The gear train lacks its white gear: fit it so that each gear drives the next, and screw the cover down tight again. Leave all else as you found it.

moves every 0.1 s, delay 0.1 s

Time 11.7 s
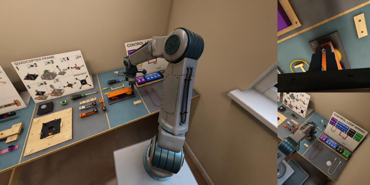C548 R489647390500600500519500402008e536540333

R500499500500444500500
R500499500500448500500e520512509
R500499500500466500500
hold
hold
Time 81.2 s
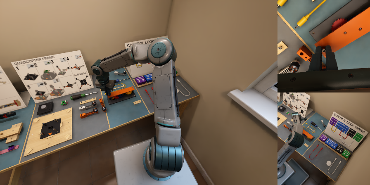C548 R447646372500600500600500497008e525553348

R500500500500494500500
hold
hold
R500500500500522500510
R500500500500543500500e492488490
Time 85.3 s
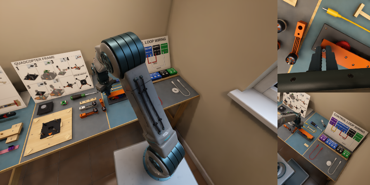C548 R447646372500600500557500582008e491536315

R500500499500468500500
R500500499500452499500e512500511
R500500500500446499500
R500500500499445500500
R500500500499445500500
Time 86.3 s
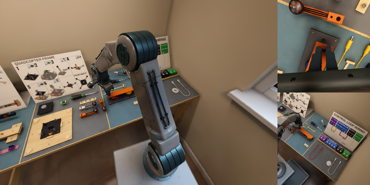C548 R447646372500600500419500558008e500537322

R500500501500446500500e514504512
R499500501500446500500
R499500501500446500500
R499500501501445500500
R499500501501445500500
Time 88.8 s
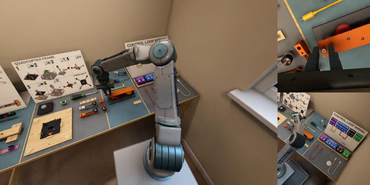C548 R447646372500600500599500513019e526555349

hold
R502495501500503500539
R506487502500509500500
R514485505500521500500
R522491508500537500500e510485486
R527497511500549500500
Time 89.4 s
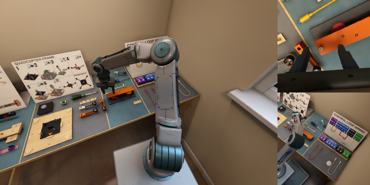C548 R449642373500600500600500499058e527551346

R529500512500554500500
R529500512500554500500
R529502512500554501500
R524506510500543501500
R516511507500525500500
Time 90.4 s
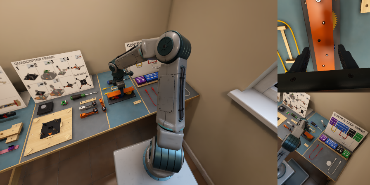C548 R468649381500600500539500408058e530544338

R500500500
hold
hold
R500499500500500500460
R500499500500500500460e503502503
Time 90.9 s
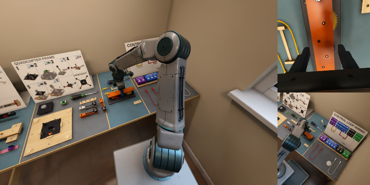C548 R468649381500600500539500408058e530544338

R500500500500500500460e503502503
Re501501501
R500500500
R500496500
R500492500
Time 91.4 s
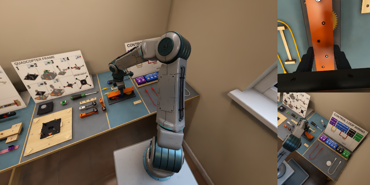C548 R468649381500600500539500408039e531544339

R499486501
R497482504
R491484518
R485490534
R479497545
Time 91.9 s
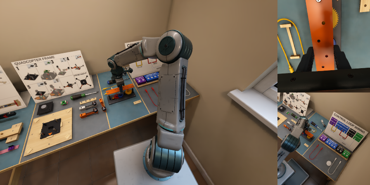C548 R466642384500600501539501408039e530543338

R478503546
R482518537
R488534526
R494539513e493525518
R498534504
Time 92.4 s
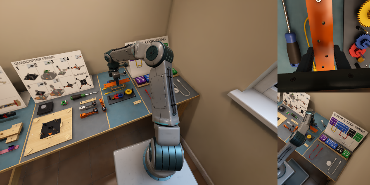C548 R457649403500600500539500408039e521558351

R500524500
R501515499
hold
R501502500
hold
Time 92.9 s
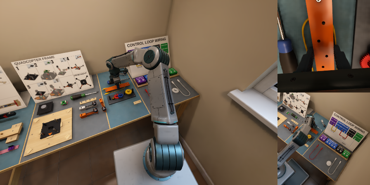C548 R457660404500600500539500408039e520564355

hold
hold
R500500500500500500517
hold
hold
hold
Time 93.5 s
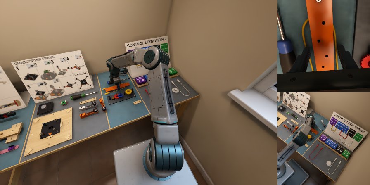C548 R457660404500600500539500408056e520564355

R500497500
R500488500
R500477500
R501470499
R502468497500500500477
R508470493
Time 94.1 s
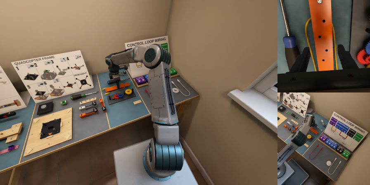C548 R457652404500600500539501408056e521560353

R516474488
R527482479
R535490473e529475477
R540495469
R539498470
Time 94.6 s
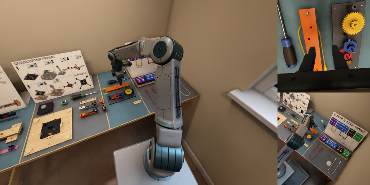C548 R467641397500600501539501408033e529549343

R532499475
R523499482
R512499491
hold
hold
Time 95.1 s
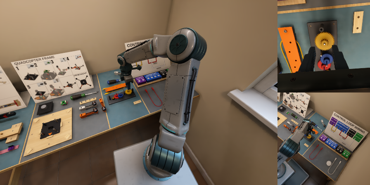C548 R481640386500600501539501408033e539540332

hold
hold
R500510499500504500500
R500519499499508500500
R500521499499508500500
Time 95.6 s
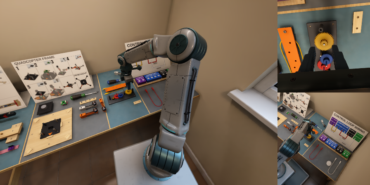C548 R481641386500600500537500407033e538540333

R500516500500505500500
R500512500
R500511500
R500507500
R500503500
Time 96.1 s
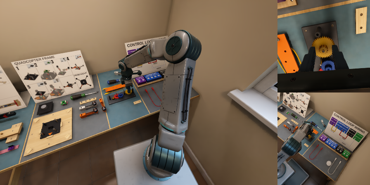C548 R481650385500600500530500405033e537543336

R500500500
hold
R500500500500500500467
hold
hold
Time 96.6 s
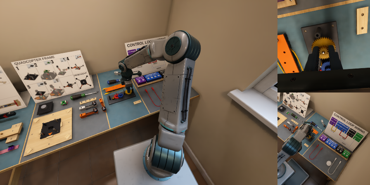C548 R481650385500600500530500405019e537543337

hold
R500499500
R500493500
R500485500
R500480500
R498480502
R486484512
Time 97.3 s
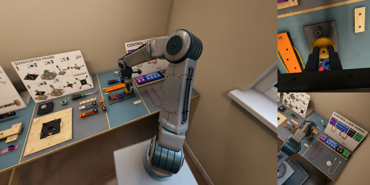C548 R481645385500600500530500405019e537541334

R473489524e487515520
R463495533e479524530
R461500536e474528531
R463510534e471531530
R468520529
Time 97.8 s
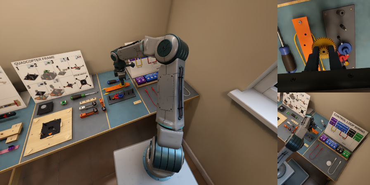C548 R468641397500600499530499405019e529549344

R481529518
R492532507
R500526501
R500517500
R500508500
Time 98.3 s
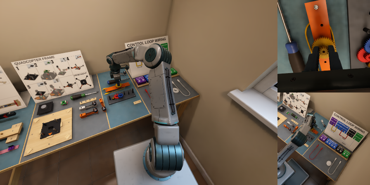C548 R459654405500600500530500405019e521561353

hold
hold
R501500500500500500515
hold
hold
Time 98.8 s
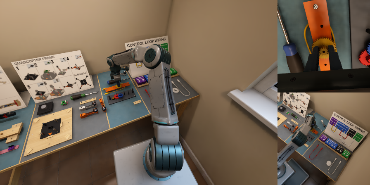C548 R459656405500600500530500405020e521561353

hold
R500494500
R500483500
R500472500
R501467499
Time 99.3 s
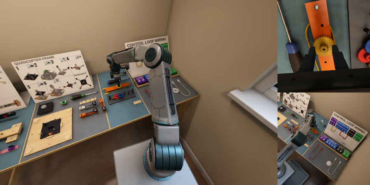C548 R459651405500600500530500405034e521560352

R503466499
R507467499
R516470499500503500500e512486489
R526473498500508500500e518484487
R537481497500515500500
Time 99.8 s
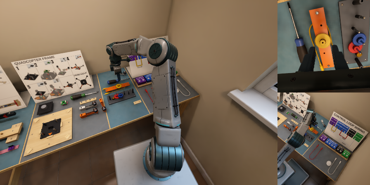C548 R464635405500600500527500404034e524553347

R546491497500521500500
R552499496500524500500
R555503496499525500500
R556505496500525500500
R556506497500525500500
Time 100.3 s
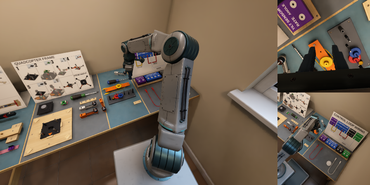C548 R488632403500600500489500401034e536543337

R555505496500525500500
R554505496499525500500e519493485
R555506496499525500500
R555506496500525500500
R555505496500525500500
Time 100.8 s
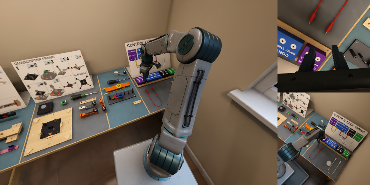C548 R517635402500600500446500416034e545538328

R555505496500525500500
R555505496500525500500
R555505496500525500500
R555505496500525500500
R555506496500525500500e517503496
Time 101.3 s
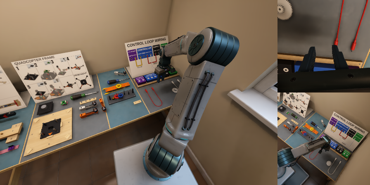C548 R545638400500600500415500447034e552537323

R555506496500525499500
R555505496500524499500
R548504497500522500500
R539503497500518500500
R525503498500512500500
